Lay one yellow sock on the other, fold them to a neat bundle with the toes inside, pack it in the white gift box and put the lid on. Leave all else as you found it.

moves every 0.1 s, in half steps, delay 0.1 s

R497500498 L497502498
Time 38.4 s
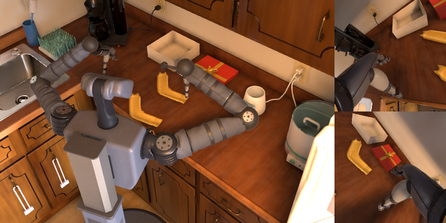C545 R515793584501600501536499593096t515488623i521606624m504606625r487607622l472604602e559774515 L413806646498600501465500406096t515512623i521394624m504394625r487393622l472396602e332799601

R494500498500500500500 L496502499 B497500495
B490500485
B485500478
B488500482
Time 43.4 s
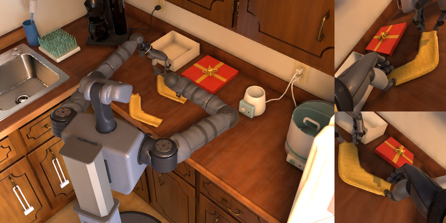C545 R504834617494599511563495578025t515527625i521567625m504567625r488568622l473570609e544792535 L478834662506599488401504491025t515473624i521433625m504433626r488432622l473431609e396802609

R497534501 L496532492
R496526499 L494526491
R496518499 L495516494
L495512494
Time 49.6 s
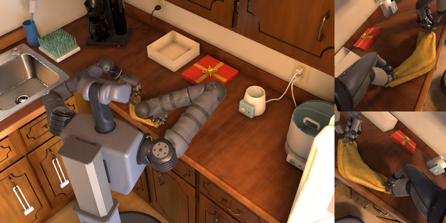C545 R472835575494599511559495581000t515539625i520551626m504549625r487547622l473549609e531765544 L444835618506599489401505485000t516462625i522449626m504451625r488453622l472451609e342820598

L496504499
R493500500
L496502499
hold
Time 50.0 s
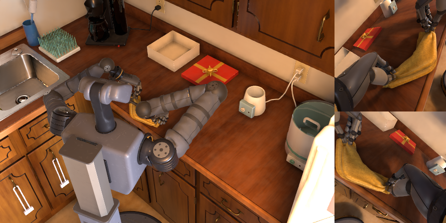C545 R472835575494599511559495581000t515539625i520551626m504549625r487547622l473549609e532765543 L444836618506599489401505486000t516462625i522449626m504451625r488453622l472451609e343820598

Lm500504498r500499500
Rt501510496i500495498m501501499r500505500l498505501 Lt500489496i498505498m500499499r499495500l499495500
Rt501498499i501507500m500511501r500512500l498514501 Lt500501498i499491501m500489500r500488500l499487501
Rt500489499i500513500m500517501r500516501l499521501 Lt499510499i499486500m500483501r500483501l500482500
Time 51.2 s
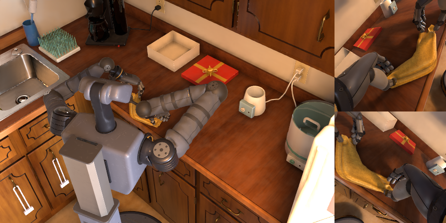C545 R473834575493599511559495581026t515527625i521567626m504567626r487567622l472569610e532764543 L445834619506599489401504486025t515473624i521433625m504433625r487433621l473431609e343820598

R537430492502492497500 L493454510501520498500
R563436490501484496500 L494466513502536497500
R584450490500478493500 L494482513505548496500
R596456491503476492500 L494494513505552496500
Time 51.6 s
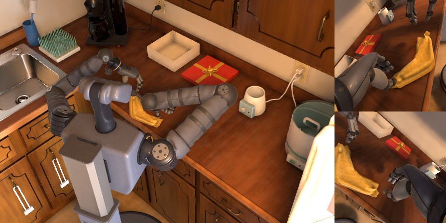C545 R482820573495599512553493585025t515527625i521567626m504567625r487567622l472569610e542757527 L443825621506599489400506501025t515473624i521433625m504433625r487433621l473431609e347816602

R596456491503474492500 L493500514505554496500
R593456492502474490500e559566324 L494508513504554498500
R592456493502476490500e537564341 L493514510504554498500
R589458494503476492500 L493518507505554496500
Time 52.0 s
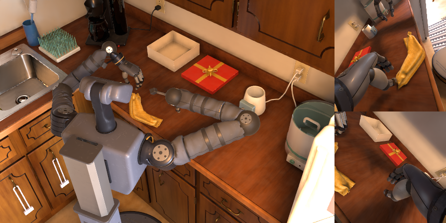C545 R502812572498599513537489592025t515527625i521567626m504567625r487567622l472569610e557764496 L443824624504600491407507536025t515473624i521433625m504433625r487433621l473431609e355815605

R585462493502478494500 L495518504505554496500
R568470493502482494500 L497518501505552496500e571478517
R545478495502488494500 L498518499504546498500e561464518
R518488498501494496500 L496514499504534498500e554462518
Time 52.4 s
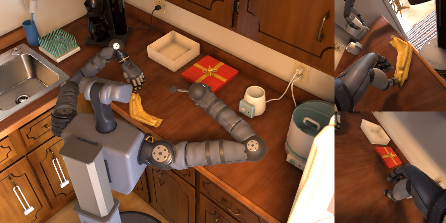C545 R523802570501599515519485597025t515527625i521567626m504567625r487567622l472569610e560774475 L443827625503600493433507574025t515473624i521433625m504433625r487433621l473431609e363813607

R502496501 L493510500502524497500e544468514
L493506500501512498500e542480510
R493500500 L496502499500504500500
hold
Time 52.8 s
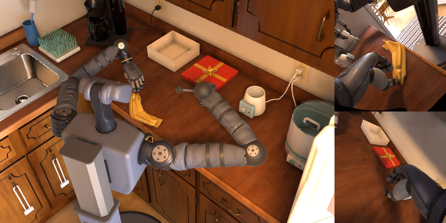C545 R527801570503599515516485598025t515527625i521567626m504567625r487567622l472569610e560775473 L442829625503600495449506586025t515473624i521433625m504433625r487433621l473431609e365808609

hold
hold
hold
R492500502
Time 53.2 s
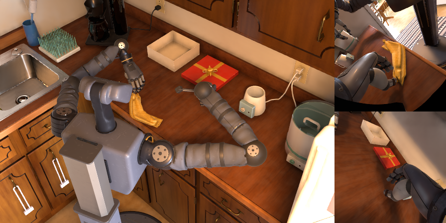C545 R527801570503599515516485597025t515527625i521567626m504567625r487567622l472569610e560775473 L443829625503600494449506586025t515473624i521433625m504433625r487433621l473431609e365808609

R488500499 L494502498
R487498501 L492502497
L492502497
hold
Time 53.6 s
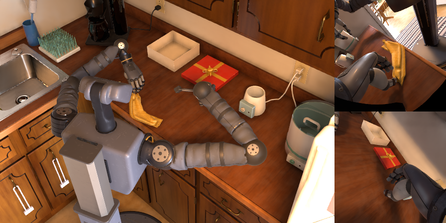C545 R526800570503599515516485597025t515527625i521567626m504567625r487567622l472569610e560774474 L442829625503600494449506586025t515473624i521433625m504433625r487433621l473431609e365808609

R493500500
hold
L496504499t500505500i500495500m500495500r500495500l500495500
L494512501t500513500i500487500m500487500r500488500l500487500
L493520503t500513500i500487500m500487500r500488500l500487500
L495526504r500491500
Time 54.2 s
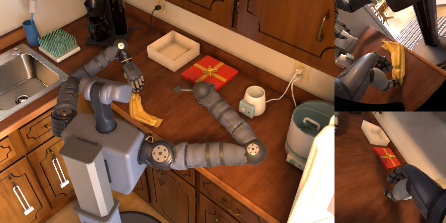C545 R526800570503599515516485597025t515527625i521567626m504567625r487567622l472569610e560774474 L442830625503600494449507586037t515479624i521427625m504427625r487427621l473424610e365809609

L495528504
L496528502
L496526502
L497524501
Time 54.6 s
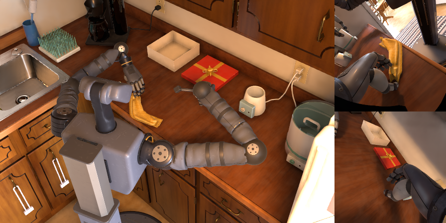C545 R526800570503599515516485597025t515527625i521567626m504567625r487567622l472569610e560774474 L441836626503600494449507586053t515487624i521419625m504419625r487418621l473417609e364811608

L496520499
L497514498
L497510498
L497508498
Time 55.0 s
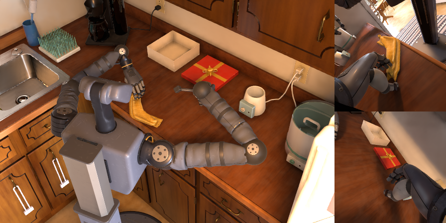C545 R526800570503599515516485597025t515527625i521567626m504567625r487567622l472569610e560774474 L441839627503600494449507586054t515487624i521419625m504419625r487418621l473417609e364813608

hold
Li500499500
hold
Lt500495500i500504500m500504500r500504500l500503500
L498508496t500494500i500505500m500505500r500505500l500504500
L499508494i500505500m500505500r500505500l500504500
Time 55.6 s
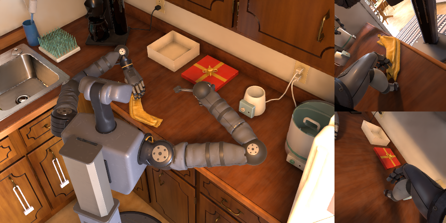C545 R526800570503599515516485597025t515527625i521567626m504567625r487567622l472569610e560774474 L441839627503600495449506586053t515488624i521420625m504420625r487419621l473417609e364813608

L500508493i500505500m500505500r500505500l500504500
L498508492t500496500i500505500m500505500r500505500l500504500
L498508492t500496500i500505500m500505500r500505500l500504500
L500508493t500496500i500504500m500505500r500505500l500504500
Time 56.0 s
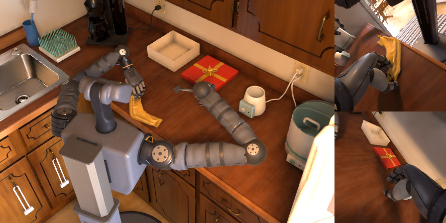C545 R526800570503599515516485597025t515527625i521567626m504567625r487567622l472569610e560774474 L442839626503600495449506586043t515484624i521426625m504426625r487426621l473423609e364813607

L500508493t500495500i500504500m500505500r500505500l500504500e534492507
L500508493t500495500i500504500m500505500r500505500l500504500
L500508493t500495500i500504500m500505500r500505500l500505500
L501508491t500495500i500504500m500505500r500505500l500505500
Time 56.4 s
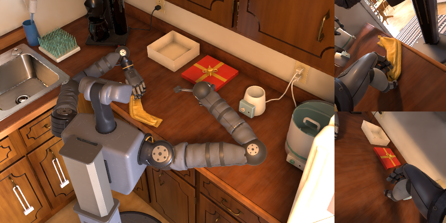C545 R526800570503599515516485597025t515527625i521567626m504567625r487567622l472569610e560774474 L443839624503600495449506586034t515481624i521431625m504432625r487432621l473428609e364813608

L500508493t500495500i500504500m500505500r500505500l500505500
L500508493t500495500i500503500m500504500r500505500l500505500
L500508493t500495500i500503500m500504500r500505500l500506500
L500508493t500494500i500503501m500504501r500505500l500506500
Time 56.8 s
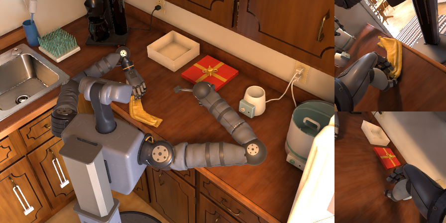C545 R526800570503599515516485597025t515527625i521567626m504567625r487567622l472569610e560774474 L444839623503600494449507586024t515476624i521437625m504438625r487439622l472435609e364813607

L500508493t500494500i500502501m500504501r500505500l500506500
L500508493t500494500i500503501m500504501r500505500l500506500
L500508493t500494500i500504500m500505500r500505500l500506500
L500504493t500494500i500504500m500505500r500505500l500506500
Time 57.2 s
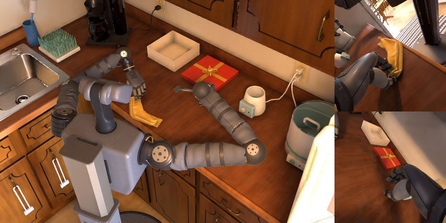C545 R526800570503599515516485597025t515527625i521567626m504567625r487567622l472569610e560774474 L444839622503600494449507586012t515470625i521443625m504443625r487445622l472443610e364813607

L498492489503500502500t500493499i500504500m500505500r500505500l500506500
L499476484507498505500t500492499i500504500m500505500r500505500l501505500
R494500498 L497454476511498505500t500492499i500505500m500506499
L496438463514500507500i500505499
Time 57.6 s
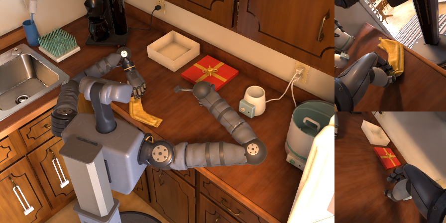C545 R526801571503599515516485598025t515527625i521567626m504567625r487567622l472569610e560774474 L445837620501600497448504586003t515465625i521447626m504448626r487451622l472450610e364812608

L497442442518500510500t500496499i500506499m500503499
L501458421519498511500t500488497i499506498m500504498
L510490412519498511500t501481494i499509497m501506497e549478510
L519518416519498511500t502476491i498512495m501507496e562484509
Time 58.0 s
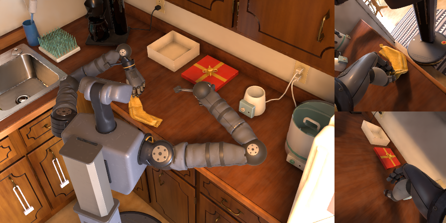C545 R526800570503599515516485598025t515527625i521567626m504567625r487567622l472569610e560775474 L445825608494599510448488585001t515465626i521448626m504450626r487453622l473451610e363807609

L526538428516498511500t502476491m501508496
L527546443513498509500
L521542459511500505500
L513532475508500503500
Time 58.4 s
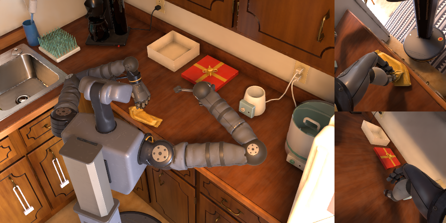C545 R526800570503599515516485597025t515527625i521567626m504567625r487567622l472569610e560774474 L451831593485596523449472581000t515463625i520448626m504450626r487453622l473451610e370806610

L504518488503500502500
hold
L496502499
hold
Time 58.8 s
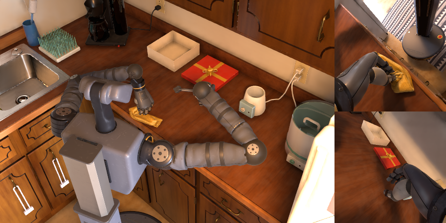C545 R526800570503599515516485597025t515527625i521567626m504567625r487567622l472569610e560774474 L453835590483595527450468580000t515463625i520448626m504450626r487453622l473451610e373807610

L497500498t502477491
L502494490t502485494i501506497m500502497r500495500l499495500
L507482483t501499498i501494500m499491500r500490500l498489501
L506462485492500494500t500509499i501487500m500488499r499479502l499484500
L498448496482502487500t500511500i500484500m500488499r500485501l501485500
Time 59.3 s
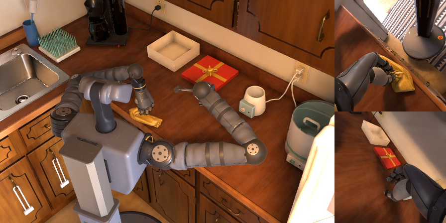C545 R526800570503599515516485598025t515527625i521567626m504567625r487567622l472569610e560774474 L454833588483595526450468580001t515463624i521446626m504447626r487448622l472446610e375807610

L473456528474502485500t499510500i500490499m500490499r501492499l501491499
L453474557471502482500t500504500i500497499m500495500r501498499l501495499
L449498567471500482500i500501500r500499499
L456518557474500485500
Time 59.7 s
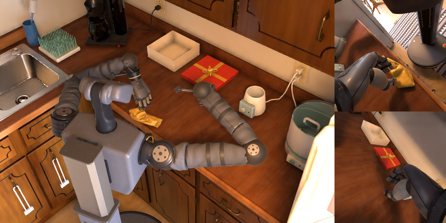C545 R526800570503599515516485597025t515527625i521567626m504567625r487567622l472569610e560774474 L450824592494599510448488585026t515473624i521432625m504433625r488434622l472432609e368807609

L473528535481502489500
L488530514488502492500
L496522502
hold
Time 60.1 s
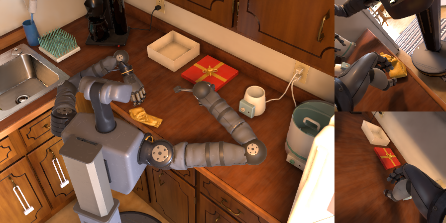C545 R526800570503599515516485598025t515527625i521567626m504567625r487567622l472569610e560774474 L445828600503600495449506586026t515474624i521433626m504433625r487433621l473431609e359814606

L496502499500500500500
hold
L497504498t500504500i500495500m500495500r500495500l500495500
L500518490t500507500i500493500m500492500r500492500l500493500
L501534484i500494500m500494500l500494500
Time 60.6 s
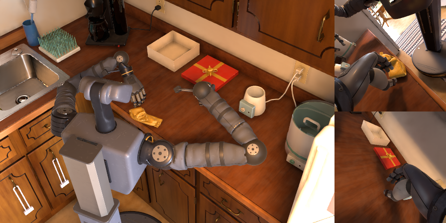C545 R526800570503599515516485597025t515527625i521567626m504567625r487567622l472569610e560774474 L445830600503600494449507586028t515474624i521432626m504432625r487432621l473429609e359814606

L500542486
L500542490
L497534493
L497522498
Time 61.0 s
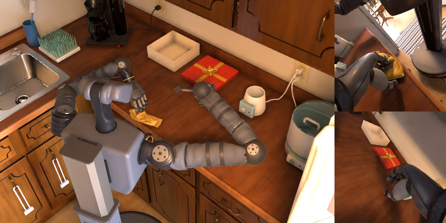C545 R526800570503599515516485597025t515527625i521567626m504567625r487567622l472569610e560774474 L446837598503600494449506586039t515480624i521426626m504426625r487425621l473424609e359818604

L496514499i500499500
Lm500499501
Li500498500m500498501
hold
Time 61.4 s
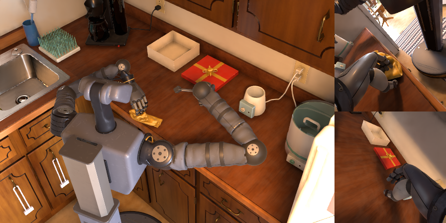C545 R526800570503599515516485597025t515527625i521567626m504567625r487567622l472569610e560774474 L446839597504600494449507586039t515481624i521427625m504427624r487425621l473423609e358819604

Li500497500
Lt500498500i500500501m500500501r500502500l500503500
L497510498t500495500i500503501m500503501r500505500l500505500
L498510496m500504501l500506500
L499512494t500496500i500505500m500504500r500505500l500505500
L499512494t500497500i500505500m500504500r500505500l500505500
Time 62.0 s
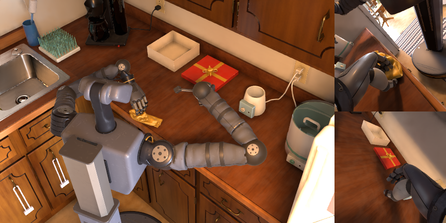C545 R526800570503599515516485597025t515527625i521567626m504567625r487567622l472569610e560774474 L446839597504600494449507586032t515477624i521430625m504430625r487429621l473428609e358819604

L499512494t500497500i500505500m500504500r500505500l500505500
L499512494t500497500i500504500m500503501r500505500l500505500
L498512496t500496500i500504500m500503501r500505500l500505500e536494511
L498512496t500496500i500504500m500503501r500505500l500505500
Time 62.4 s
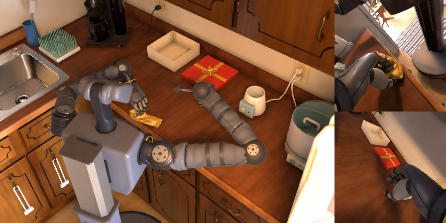C545 R526800570503599515516485597025t515527625i521567626m504567625r487567622l472569610e560774474 L447839595504600494449507586023t515473624i521436625m504435624r487435621l472435609e359820604

L498512496t500496500m500503501r500505500l500505500
L499512494t499496500i500503501m500503501r500505500l500505500
L499512494t499496500i500503501m500503501r500505500l500505500
L498512496t499495500i500503501m500503501r500505500l500505500
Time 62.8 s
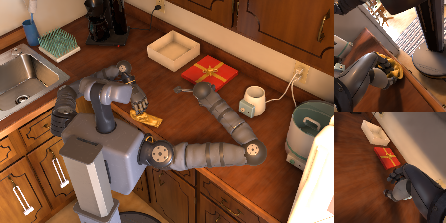C545 R526800570503599515516485597025t515527625i521567626m504567625r487567622l472569610e560775474 L448839594504600494449507586013t516469624i521441625m504441624r487442622l472441609e359819604

L498512496t500495500i500504500m500503501r500505500l500505500
L499510494t500494500i500504500m500503501r500505500l500505500
L503498492502496504500t500493499i500504500m500504500r500505500l500505500
L507484490505490506500t500497499i500504500m500504500r500505500
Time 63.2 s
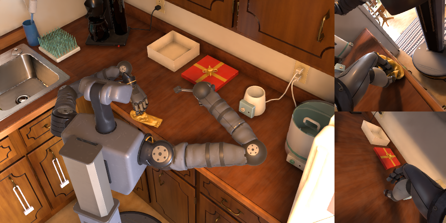C545 R526800570503599515516485597025t515527625i521567626m504567625r487567622l472569610e560775474 L448839593504600494449507586006t515467625i521447625m504446625r487448622l472448609e359819605

L512464486509484508500i500505499m500505500l501502500
L516448480510480510500i500506498m500505500
L520444475512480511500t500495499i500504499m500503500
L525448471512478511500t501488497i500504499m500501499
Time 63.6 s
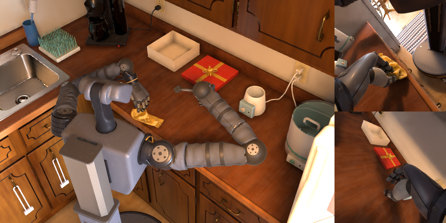C545 R526800570503599515516485598025t515527625i521567626m504567625r487567622l472569610e560775474 L451831591498600500439498580003t515468625i521449625m504450626r487453622l472451609e363814607

L532454468512478511500t501481494i499508497m500503497
L536462466512480511500t502476491i499512495m501505496
L538486466512478511500t502477492m501506497
L542516468512478511500
